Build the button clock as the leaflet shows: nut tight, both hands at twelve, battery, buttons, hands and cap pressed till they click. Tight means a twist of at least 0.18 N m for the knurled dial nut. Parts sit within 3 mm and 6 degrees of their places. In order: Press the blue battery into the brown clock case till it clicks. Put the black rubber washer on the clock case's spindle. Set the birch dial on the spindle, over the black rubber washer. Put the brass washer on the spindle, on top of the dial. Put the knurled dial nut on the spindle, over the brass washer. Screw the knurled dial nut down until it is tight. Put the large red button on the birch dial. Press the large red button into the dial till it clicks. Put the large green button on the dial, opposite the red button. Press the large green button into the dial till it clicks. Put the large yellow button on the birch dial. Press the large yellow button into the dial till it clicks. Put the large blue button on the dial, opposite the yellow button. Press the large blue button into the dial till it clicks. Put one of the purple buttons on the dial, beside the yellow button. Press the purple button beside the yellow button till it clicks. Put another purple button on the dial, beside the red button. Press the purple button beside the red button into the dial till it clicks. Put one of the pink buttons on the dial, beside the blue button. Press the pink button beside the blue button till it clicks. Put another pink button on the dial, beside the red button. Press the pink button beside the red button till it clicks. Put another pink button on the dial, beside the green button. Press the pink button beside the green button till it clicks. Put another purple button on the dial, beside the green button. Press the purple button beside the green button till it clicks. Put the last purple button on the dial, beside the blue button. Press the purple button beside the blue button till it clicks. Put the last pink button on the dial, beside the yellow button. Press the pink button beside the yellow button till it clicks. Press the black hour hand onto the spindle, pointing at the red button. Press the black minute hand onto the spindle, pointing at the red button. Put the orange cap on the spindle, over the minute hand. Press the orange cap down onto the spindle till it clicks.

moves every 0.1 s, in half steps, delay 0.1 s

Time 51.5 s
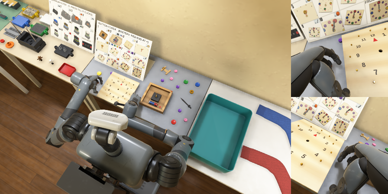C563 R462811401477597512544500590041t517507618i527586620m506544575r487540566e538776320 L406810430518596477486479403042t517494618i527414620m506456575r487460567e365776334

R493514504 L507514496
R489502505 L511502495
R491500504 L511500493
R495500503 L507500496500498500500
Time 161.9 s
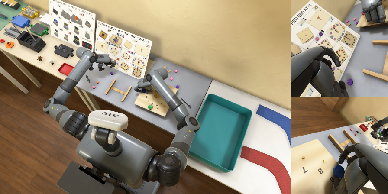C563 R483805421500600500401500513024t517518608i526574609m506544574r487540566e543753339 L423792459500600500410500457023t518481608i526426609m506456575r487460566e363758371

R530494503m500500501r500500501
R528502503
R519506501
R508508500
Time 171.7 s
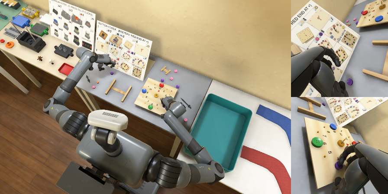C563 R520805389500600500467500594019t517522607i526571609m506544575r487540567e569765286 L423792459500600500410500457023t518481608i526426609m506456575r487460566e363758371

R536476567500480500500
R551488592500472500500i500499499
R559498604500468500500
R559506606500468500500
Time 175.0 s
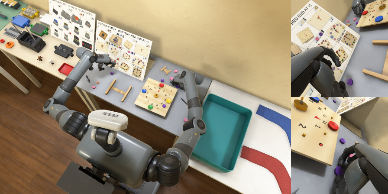C563 R541819435500600500423500563010t517527607i525563608m506544574r487540565e550751336 L423792459500600500410500457023t518481608i526426609m506456575r487460566e363758371

R500500500t501504499i500496499m500500497r500500497
Rt500503500m500500497r500500497
Rm500500497r500500497
Rm500500497r500500497
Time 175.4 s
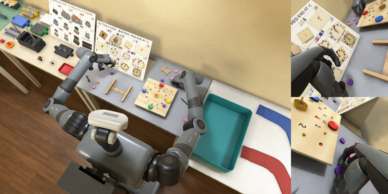C563 R541819435500600500423500563009t517528607i525562608m506544570r487540562e550751336 L423792459500600500410500457023t518481608i526426609m506456575r487460566e363758371

Rt500504499i499495499m500500497r500500497
R500500500
Rm500500497r500501498
hold
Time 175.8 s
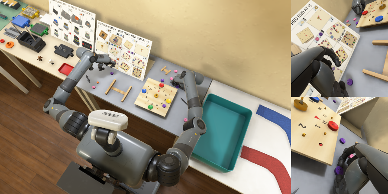C563 R540818435500600500422500563008t517528607i525562609m506544567r487540559e550751336 L423792459500600500410500457023t518481608i526426609m506456575r487460566e363758371

hold
R498474501500494500500m500501498r500501499
R494444502500484500500
R482418509500470500500
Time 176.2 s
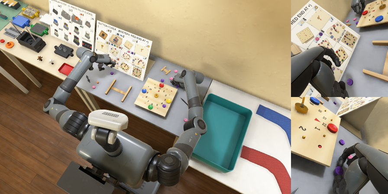C563 R540813435500600500419500559009t516528607i525562609m506545564r487542557e551749337 L423792459500600500410500457023t518481608i526426609m506456575r487460566e363758371

R461412510500458500500
R431440483498450501500
R414484448498446501500e513510486
R431512444498456501500e516520481
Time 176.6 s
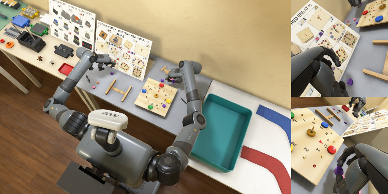C563 R529801433500600500405500532009t516528607i525562609m506545564r487542557e549743341 L422792459500600500410500457023t518481608i526426609m506456575r487460566e363758371

R458522457498470501500
R480518478498484501500
hold
hold
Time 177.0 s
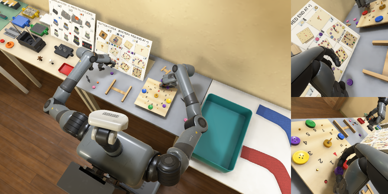C563 R521804425500600500401500513009t516528607i525562609m506545564r487542557e551747338 L423792459500600500410500457023t518481608i526426609m506456575r487460566e363758371

hold
R495508497
R490518494
R493520496
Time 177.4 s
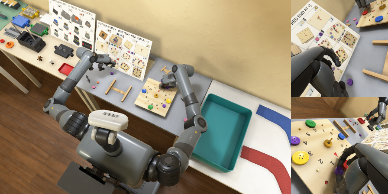C563 R521805425500600500401500513009t516528607i525562609m506545564r487542557e551747338 L423792459500600500410500457023t518481608i526426609m506456575r487460566e363758371

R498516499
hold
R499506498
hold
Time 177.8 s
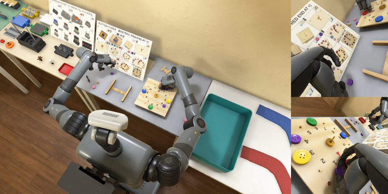C563 R520808425500600500401500513009t516529607i525562609m506545564r487542557e550749337 L423792459500600500410500457023t518481608i526426609m506456575r487460566e363758371

hold
Rt502502499i500497498r500501499
Rt501501500i500499500r500501500
Rt500499500i500501500r500499500
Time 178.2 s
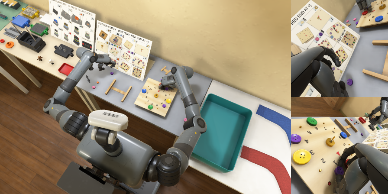C563 R520808425500600500401500513009t517528607i525562609m506545564r486542557e550749337 L423792459500600500410500457023t518481608i526426609m506456575r487460566e363758371

Ri500501500r500499501
Rt499498500i500502500
Rt499497500i500503500
Rt500494500i501508500m500500502r500500501
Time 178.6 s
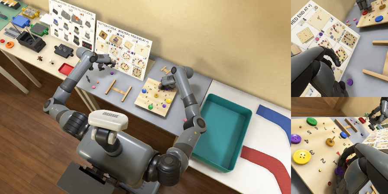C563 R520808425500600500401500513012t516526608i525564609m506545564r487542557e550749337 L423792459500600500410500457023t518481608i526426609m506456575r487460566e363758371

Rt501494500i501508500m500499505r500499505
Ri501508500m500500506r500499505
Rt501500500m500500506r500499506
R502498499i500503501m500500506r500500505
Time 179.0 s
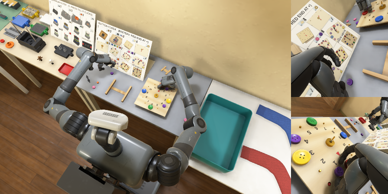C563 R520808425500600500401500513022t517520608i526572608m506544569r487541562e550749337 L423792459500600500410500457023t518481608i526426609m506456575r487460566e363758371

R502490499t500502500i500501501r500500504
R502480499i500499501m500499503
R515482500i500497500
R529492501m500500501
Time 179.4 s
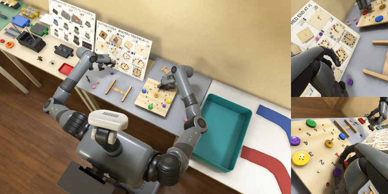C563 R520805425500600500401500513020t517522608i526573609m506544574r487541566e551748337 L423792459500600500410500457023t518481608i526426609m506456575r487460566e363758371

R527502501
R517506502i500499500
R508508500
R504512499
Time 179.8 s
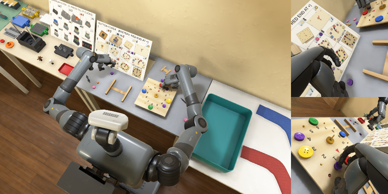C563 R525805425500600500401500513019t517522608i526571609m506544575r487541567e551747338 L423792459500600500410500457023t518481608i526426609m506456575r487460566e363758371

hold
hold
hold
R509488496500506500500 L482514486t500499500
R516462492500514500500 L459528469500504500500t500495499i500504499m500500499r500500499
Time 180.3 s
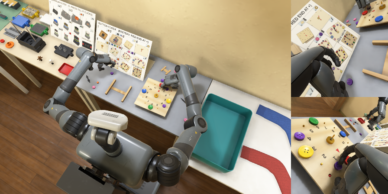C563 R525806425500600500401500513018t517522608i526570608m506544575r487541567e551748338 L423792458500600500410500457023t518481608i526426609m506456575r487460566e363758371

R522424488500524500500 L433542449500506500500t500498500i500502500m500499500r500500501
R530400480500534500500e564478452 L413552436500508500500t500497499i500503499m500500499r500499500
R548398469500542500500 L405560430500508500500t500492498i499508497m500500498r500499498
R568412459500546500500 L410560435500508500500t500501500i500501500m500500501r500499500
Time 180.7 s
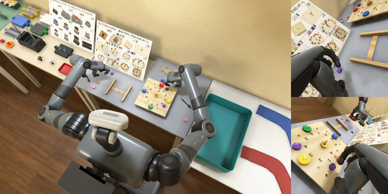C563 R532789421500600500406500534018t517522608i526570609m506544575r487541567e565744326 L407803447500600500408500461018t518478607i526429608m506456574r487460566e355760354

R588442450501548502500 L433554451t500497500i500505500m500500499r500500499
R603470442501550502500 L459542469498504501500t499503501i500496502m500500502r500501502
R610490438501550502500 L482524486t500502501m500500501
R608498438500546500500 L495506495
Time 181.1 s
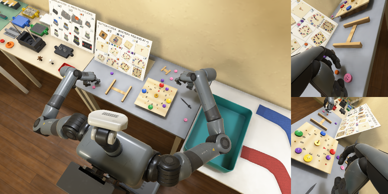C563 R552778410500600501425500566018t517522608i526570609m506544575r487541567e577743305 L394813437500600500407500464015t517476607i526432608m506456574r487460566e353761345

R605504441498544501500
R595510446498542501500
R568518461500532500500
R541524477500522500500 L501500502
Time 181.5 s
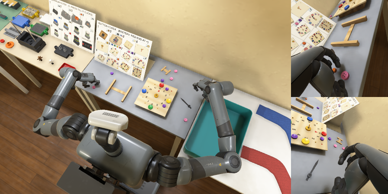C563 R573779398500600500450500587018t517522608i526570609m506544575r487541567e581742289 L393813437500600500406500465018t518478608i526430609m506456575r487460567e353761345

R520518489
hold
R498502501499500498500
hold
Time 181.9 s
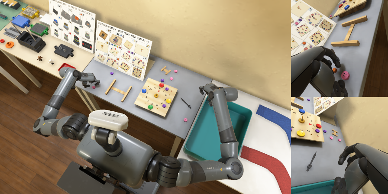C563 R577782396500600500456500590018t517522608i526570609m506544575r487541567e581742287 L393813437500600500406500465018t518478608i526430609m506456575r487460567e353761345

hold
R500500500 L504516499
L508532500
L508534500
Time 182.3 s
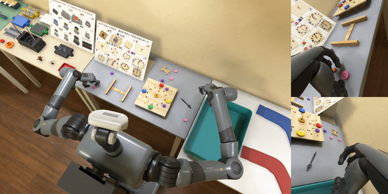C563 R577782396500600500456500590018t517522608i526570609m506544575r487541567e581742287 L394816437500600500406500465018t518478608i526430609m506456575r487460567e354762345

L504528499
L500516500
hold
hold
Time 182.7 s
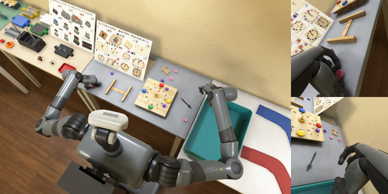C563 R577782396500600500456500590018t517522608i526570609m506544575r487541567e581742287 L395820437500600500406500465018t518477607i526430608m506456575r487460567e355763346

Li500500501
Lt500498501i500502501
L500504500t500495501i500504501
L500502500i500505500
Li500505500
Li500505500
